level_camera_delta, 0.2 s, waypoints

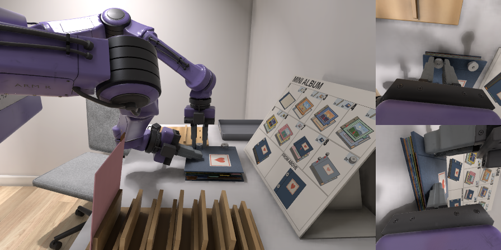R 27 306 676, 92 37 16, 36 -93 6, 0. L 37 302 763, -1 100 0, 99 1 -14, 24. Base. Camera 348, 0 30 95, 100 0 0

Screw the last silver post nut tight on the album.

R500501501499499499500 L501500500500507500492 B500500500
